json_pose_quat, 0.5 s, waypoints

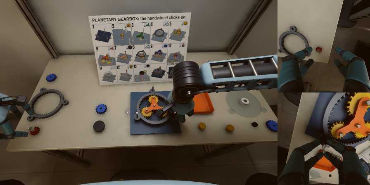R 354 -157 69, 10 -16 -98, 86 51 0, 14, tips 18 -15 131, 19 15 131, -19 8 129, -19 -8 129. L 291 367 134, 0 0 -100, -99 -17 0, 57, tips 18 36 131, 19 -37 131, -19 -36 131, -19 36 131. Base. Head -1 56. Camera 124 -1 539, 56 -1 -83, -2 -100 0
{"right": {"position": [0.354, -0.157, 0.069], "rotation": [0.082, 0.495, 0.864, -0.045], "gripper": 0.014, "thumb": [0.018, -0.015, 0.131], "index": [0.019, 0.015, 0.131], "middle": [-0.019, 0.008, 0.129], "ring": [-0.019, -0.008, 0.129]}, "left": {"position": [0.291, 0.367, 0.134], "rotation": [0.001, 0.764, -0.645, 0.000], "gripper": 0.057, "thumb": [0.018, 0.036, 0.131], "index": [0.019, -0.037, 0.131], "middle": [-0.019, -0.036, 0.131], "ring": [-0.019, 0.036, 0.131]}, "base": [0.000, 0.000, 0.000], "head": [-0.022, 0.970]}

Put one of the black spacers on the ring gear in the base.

{"right": {"position": [0.354, -0.157, 0.063], "gripper": 0.000, "thumb": [0.018, -0.012, 0.130], "index": [0.019, 0.012, 0.130]}, "left": {"rotation": [0.001, 0.764, -0.645, -0.001], "gripper": 0.056, "index": [0.019, -0.036, 0.131], "middle": [-0.019, -0.035, 0.132], "ring": [-0.019, 0.035, 0.132]}}
